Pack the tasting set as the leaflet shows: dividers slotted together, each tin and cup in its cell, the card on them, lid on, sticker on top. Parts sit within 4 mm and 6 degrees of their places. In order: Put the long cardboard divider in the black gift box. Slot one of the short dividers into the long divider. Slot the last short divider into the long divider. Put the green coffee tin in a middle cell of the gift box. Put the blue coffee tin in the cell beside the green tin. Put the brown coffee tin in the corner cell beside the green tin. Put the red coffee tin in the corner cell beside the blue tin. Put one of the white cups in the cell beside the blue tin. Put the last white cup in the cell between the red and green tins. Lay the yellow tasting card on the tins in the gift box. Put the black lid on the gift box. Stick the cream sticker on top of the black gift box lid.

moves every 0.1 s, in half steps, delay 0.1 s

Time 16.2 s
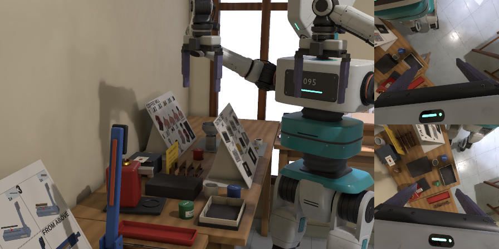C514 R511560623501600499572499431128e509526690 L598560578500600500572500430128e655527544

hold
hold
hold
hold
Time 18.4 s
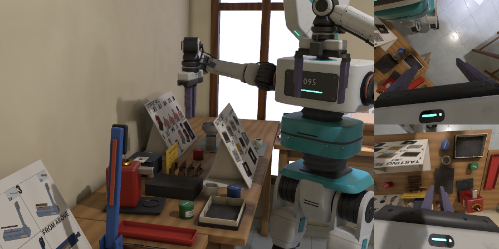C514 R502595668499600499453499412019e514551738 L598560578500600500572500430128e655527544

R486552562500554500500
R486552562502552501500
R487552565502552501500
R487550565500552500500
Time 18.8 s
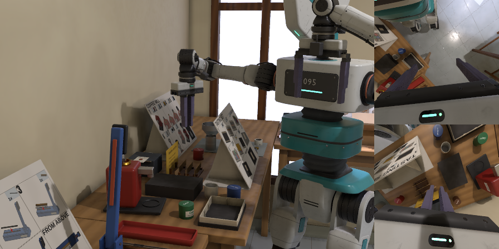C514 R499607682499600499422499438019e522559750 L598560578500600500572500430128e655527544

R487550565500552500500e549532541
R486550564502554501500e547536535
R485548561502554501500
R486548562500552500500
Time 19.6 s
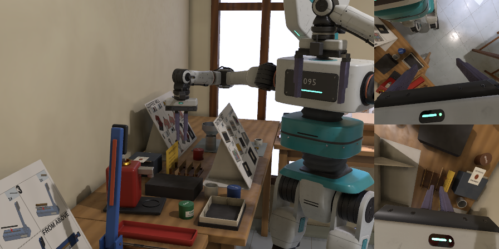C514 R493628709499600500401499512019e542570765 L598560578500600500572500430128e655527544

R497510512499510502500
hold
hold
hold
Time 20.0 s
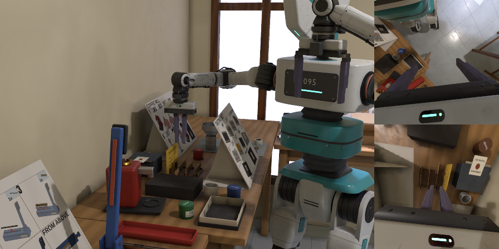C514 R492631713499600500403499523019e545570766 L598560578500600500572500431128e655527544

hold
R500516500e499508497
R499534502
R499546502500502500500
R500550500
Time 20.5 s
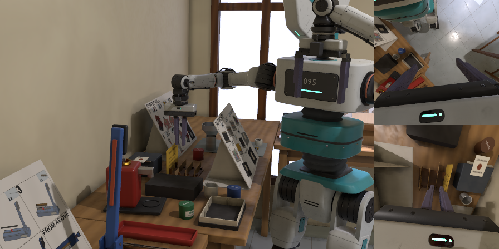C514 R492635713499600500403499523019e545571766 L598560578500600500572500430128e655527544

R500552500
R499550502e500502500
R501542503500502500500e500504500
R499528502e498502499
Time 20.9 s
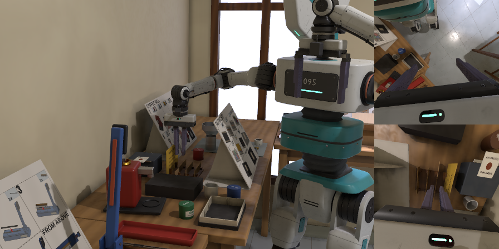C514 R492646713499600501403499523019e544570766 L598560578500600500572500430128e655527544

R500514500
hold
hold
R500500500
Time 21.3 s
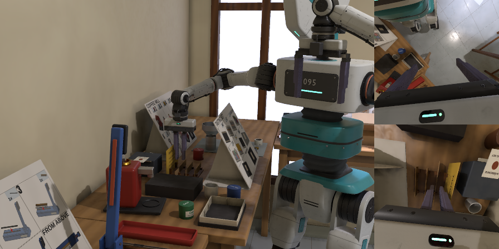C514 R492650713499600501403499524019e544571766 L598560578500600500572500430128e655527544

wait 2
R503516499
R505530498
R503532499500498500500
R503530499
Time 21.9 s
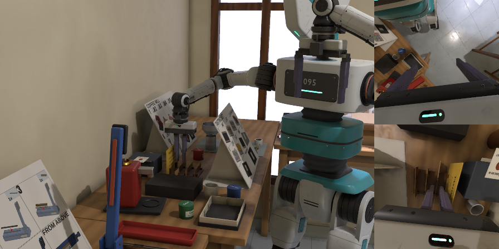C514 R493654713499600501403499524019e543570765 L598560578500600500572500430128e655527544

R503526499
R500520500
R500510500
hold
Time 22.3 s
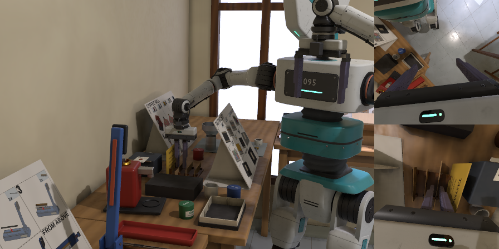C514 R493659713499600501403499523019e541569765 L598560578500600500572500430128e655527544

hold
R500500500500500500482
Re496494498
hold
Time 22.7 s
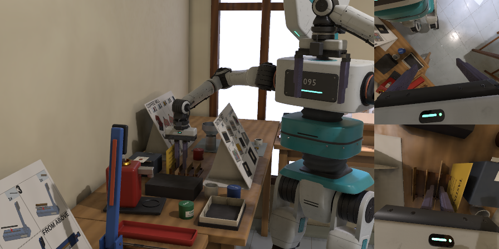C514 R493660713499600501403499523019e541569765 L598560578500600500572500430128e655527544

hold
hold
hold
hold
hold
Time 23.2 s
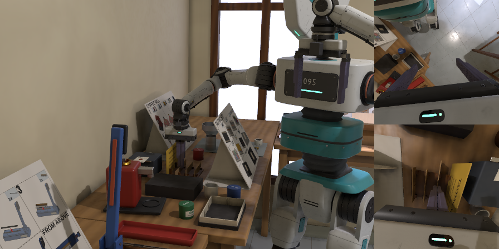C514 R493660713499600501403499524001e541569764 L598560578500600500572500430128e655527544

R503478499
R503454495
R509440480
R512436464500500500500
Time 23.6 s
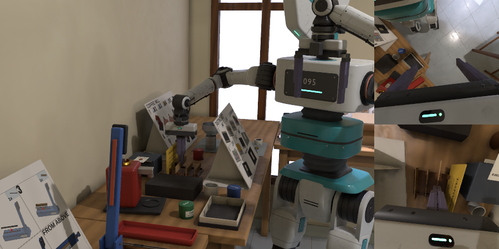C514 R493653712499600501403499524001e542568765 L598560578500600500572500430128e655527544

R515436443
R521438426498500499500
R525438419
R527438418497500501500
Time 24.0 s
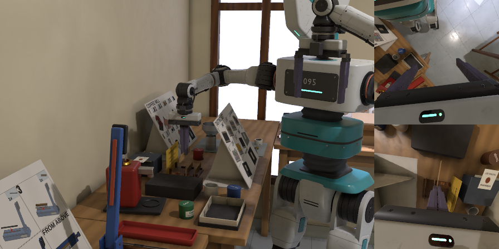C514 R498639698499600500403499524001e538567763 L598560578500600500572500430128e655527544

R528440416
R529446414
R531458406
R533472401498500499500
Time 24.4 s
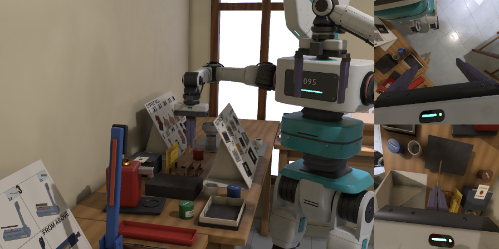C514 R504626679498600499403498524001e526562754 L598560578500600500572500430128e655527544

R533488401
R532498403496500498500e446462417
R533500401496500500500e451462411
R533498401e458462401
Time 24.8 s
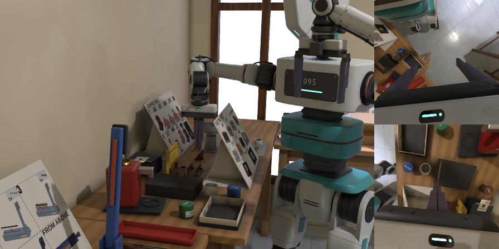C514 R511624657498600498403499524001e512554736 L598560578500600499572500430128e655527544

R533504401
R531510400496500500500
R530522402
R530532403
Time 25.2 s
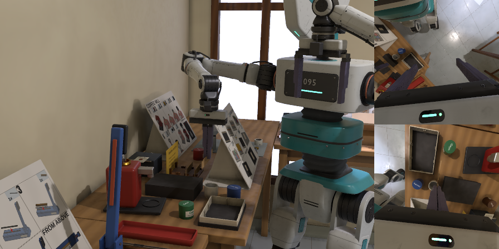C514 R519625635498600497403498524001e504547713 L598560578500600500572500430128e655527544

R530544408
R528552412496500500500e501514403
R527556413e507516409
R528556416
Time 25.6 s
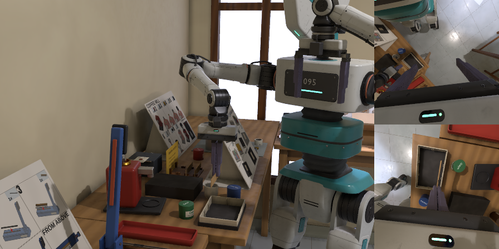C514 R526635615498600496403499524001e503549689 L598560578500600500572500430128e655527544

R521552431497500501500
R514548451
R506540478
R501530494
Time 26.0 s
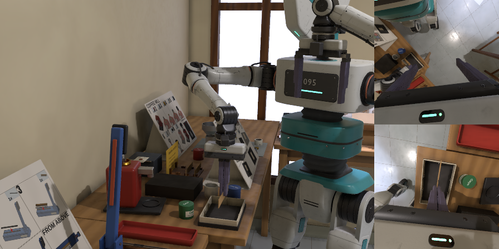C514 R531647602498600496403499524001e506554672 L598560578500600500572500430128e655527544

R496518498497500501500
hold
R499500502
hold
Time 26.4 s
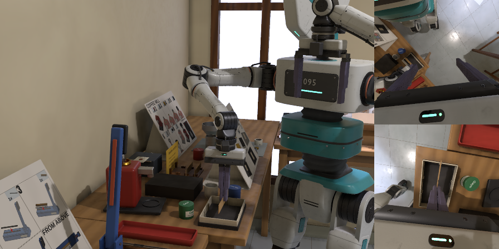C514 R531650602497600495403499524001e506557671 L598560578500600500572500430128e655527544

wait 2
R499502502
R500506504
R500510504
R500510504
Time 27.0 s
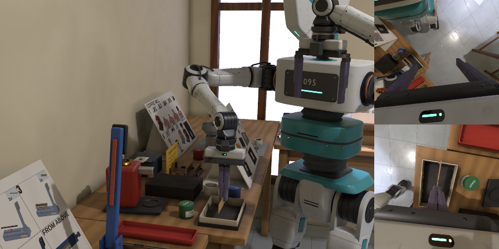C514 R531650602497600494403499524001e506557671 L598560578500600500572500430128e655527544

R498508504
R501508503
R501508503
R501508503503500499500
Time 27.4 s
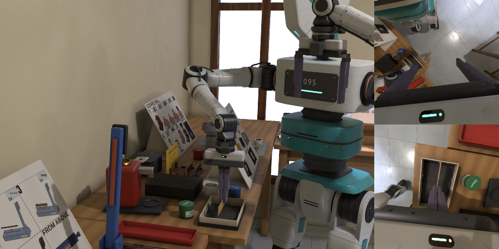C514 R531652603497600495403499524001e506558672 L598560578500600500572500430128e655527544

R501508503507500499500
R502508501508500497500
R503508499508500497500
R501508498
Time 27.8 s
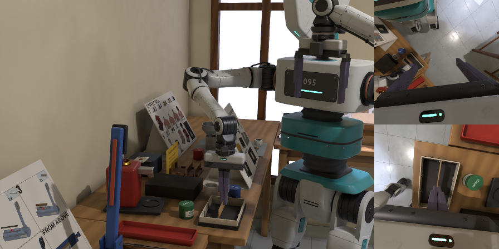C514 R531654604498600498403499524001e507559670 L598560578500600500572500430128e655527544

R498508499
R498510499
R500512500
R500510500
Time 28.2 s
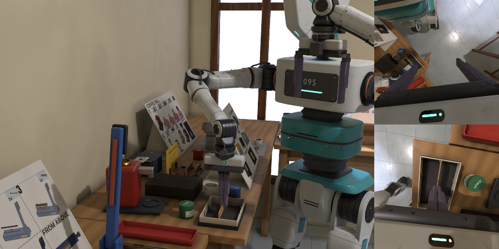C514 R531656603499600501403499524001e507560668 L598560578500600500572500430128e655527544

R500510500
R501510498
R501510498
R500510500
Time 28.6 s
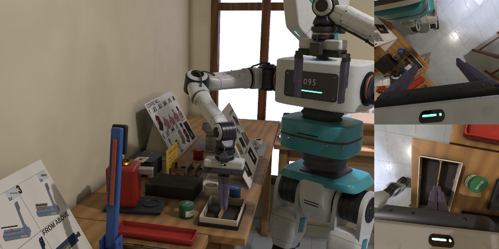C514 R531658603499600501403499524001e508562668 L598560578500600500572500430128e655527544

R500510500
R498510499
R500508500
R499506502
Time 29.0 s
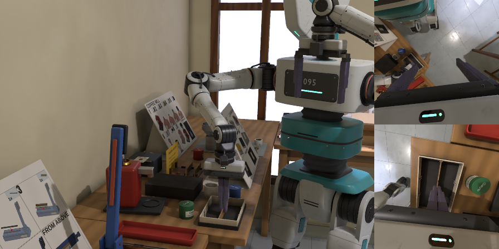C514 R531660603499600501403499524001e508563667 L598560578500600500572500430128e655527544

hold
hold
R500500500
hold
hold
hold
R500500500500500500515
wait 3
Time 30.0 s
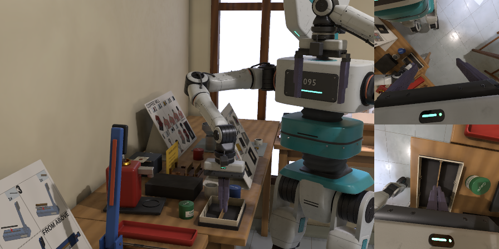C514 R531660603499600501403499524001e508563667 L598560578500600500572500431128e655527544

hold
hold
R497492501
R496474505
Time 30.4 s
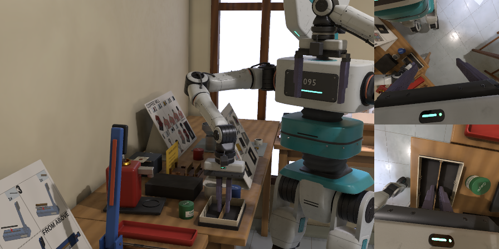C514 R531660603499600501403499524016e508563667 L598560578500600500572500430128e655527544

R492458516
R481458542500500500505
R467468566500500500500
R455478583
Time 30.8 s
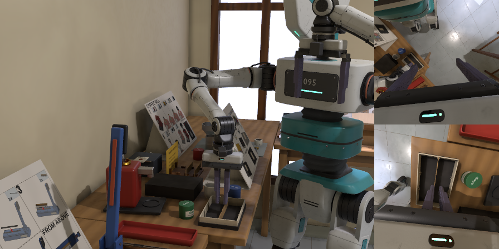C514 R529653608499600501403499524016e506559673 L598560578500600500572500430128e655527544

R451484592
R449488595500500500497e492486602
R449488595
R450490594
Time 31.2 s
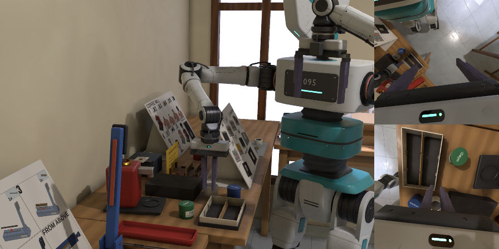C514 R518649627499600500403499524021e502555696 L598560578500600500572500430128e655527544

R451492596
R457486601
R464484605
R472484606
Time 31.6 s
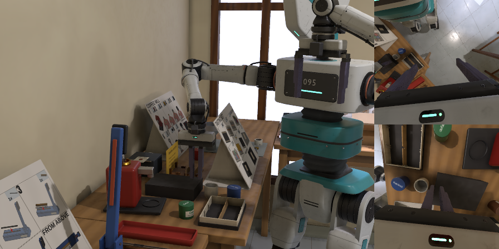C514 R507646649499600499403499524018e505556720 L598560578500600500572500430128e655527544

R481486606
R492486607
R498486607
R501486606
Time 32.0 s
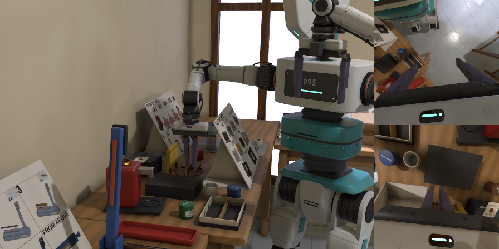C514 R503643672499600499403499524018e518560745 L598560578500600500572500430128e655527544

R503488607e589532575
R500488608e595536566
R500490608
R502496605
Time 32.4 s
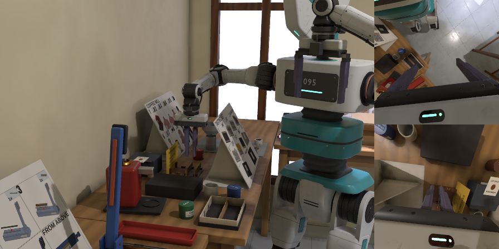C514 R503640696498600499403499524018e538567763 L598560578500600500572500430128e655527544

R504508590
R504532562e548512516
R504550535
R500550513
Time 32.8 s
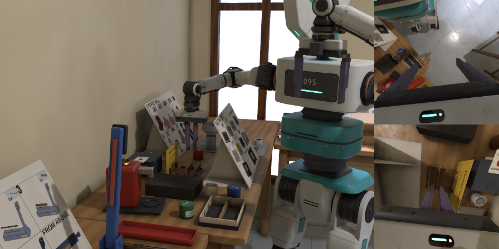C514 R504642715499600499403499524018e555570770 L598560578500600500572500431128e655527544

R500538504
R499520502
hold
hold
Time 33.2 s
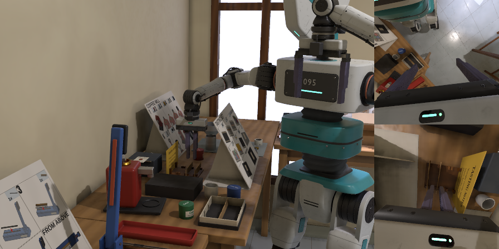C514 R504651717499600500403499524018e555570771 L598560578500600500572500431128e655527544

hold
hold
R497514496
R496528494
R495532496e486504493
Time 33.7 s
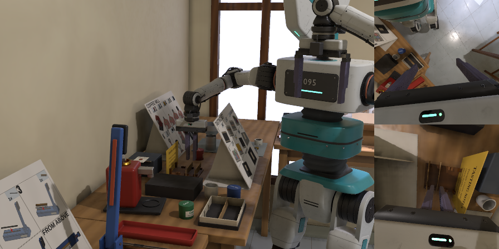C514 R504653717499600500403499524018e554570770 L598560578500600500572500430128e655527544

R497528496e489504495
R499524497500500500500e491504496
R500520500
R500510500
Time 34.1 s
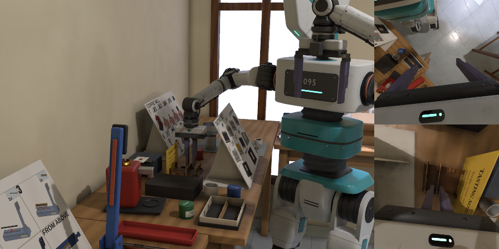C514 R503659716499600500403499524018e552570769 L598560578500600500572500430128e655527544

hold
hold
R500500500500500500482
hold
hold
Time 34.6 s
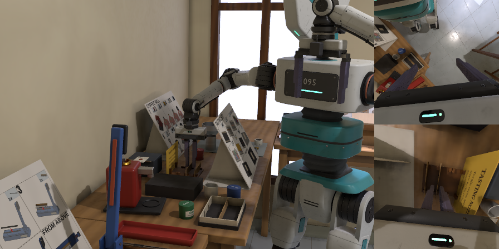C514 R503660716499600500403499524018e551570769 L598560578500600500572500430128e655527544

hold
R500502500
hold
hold
R501478498
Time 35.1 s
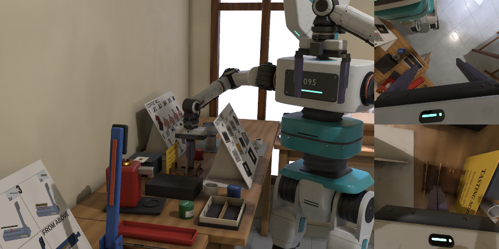C514 R503660716499600500403499524001e551570769 L598560578500600500572500430128e655527544

R501454494500498500500
R507440481500490500500
R511436463500482500500e489502495
R514434442499470497500e468500487
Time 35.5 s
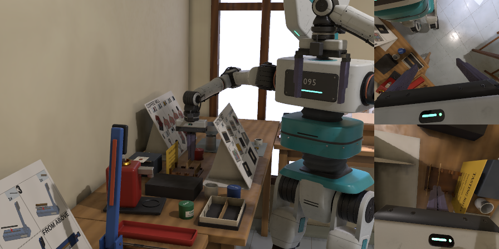C514 R504649713499600500402499519001e552569770 L598560578500600500572500430128e655527544

R515430425497462496500e448492478
R517430417499460497500e438490473
R516430415498460499500
R516438413496460498500
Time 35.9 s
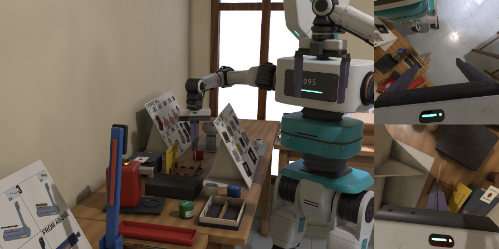C514 R508634696500600499400500491001e543568765 L598560578500600500572500430128e655527544

R520448410497460496500
R523466403497458496500
R523482398496458498500
R521492393496460498500
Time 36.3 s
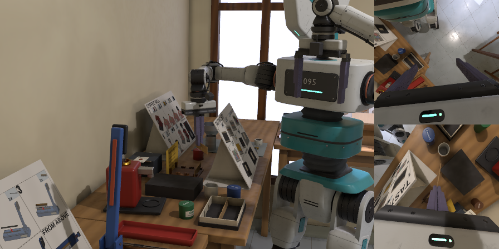C514 R512624679502600498407501464001e525561753 L598560578500600500572500430128e655527544

R520498390496462498500
R522502391496460498500
R521506393495460497500e453466397
R520518397495460497500e463476395
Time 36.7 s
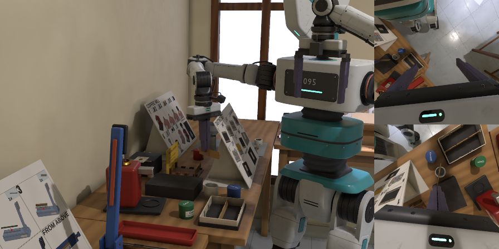C514 R517624652504600497425501434001e509553731 L598560578500600499572500430128e655527544

R520530401496460498500
R520546406495460497500
R516556408494460499500
R515562410496460500500
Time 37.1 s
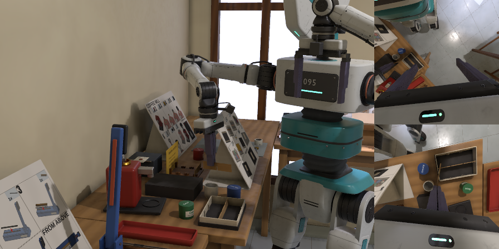C514 R522631630507600497449501414001e503550707 L598560578500600500572500430128e655527544

R515562412496462500500
R511558428496470498500
R508554449496478498500e507522442
R504546473496488500500
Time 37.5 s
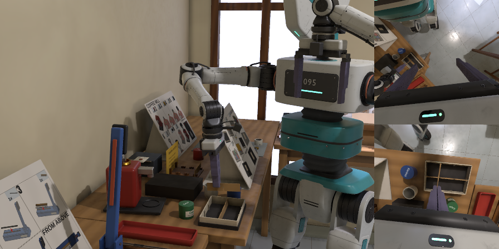C514 R526644613509600498473500404001e503556686 L598560578500600500572500430128e655527544

R501534494
R499518502
hold
hold
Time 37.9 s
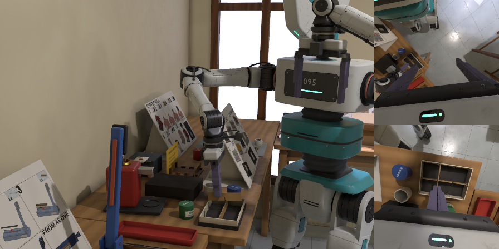C514 R527650611509600497476499403001e503559681 L598560578500600500572500430128e655527544

R497500501
hold
hold
R500500500
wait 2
R502504501
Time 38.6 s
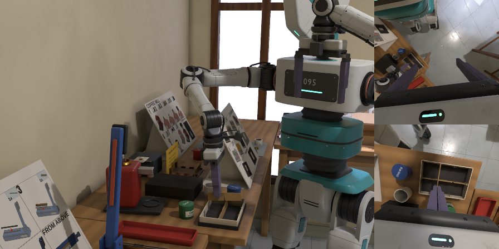C514 R526650611509600496476499403001e503559682 L598560578500600500572500430128e655527544

R504508502
R505510503
R504510502
R500510500
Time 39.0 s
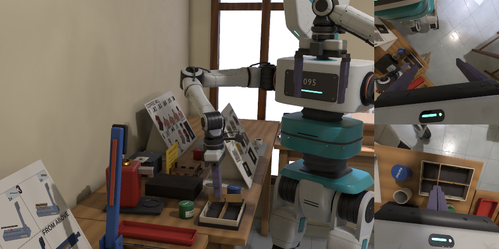C514 R527652612509600497476499403001e503560682 L598560578500600500572500430128e655527544

R496510498
R497508501500500504500
R499506502503500508500
R500502500504500511500
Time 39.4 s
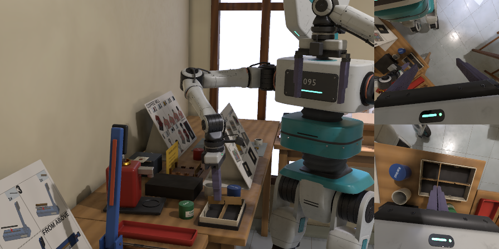C514 R527654612507600497476499403001e503561681 L598560578500600500572500430128e655527544

R499502497503500512500
R501506498502500510500
R502508501
R502510501
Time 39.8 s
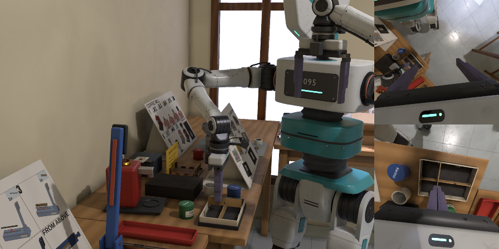C514 R527655611500600499476499403001e504560677 L598560578500600500572500430128e655527544

R503512499
R503512499
R500510500
R500510500
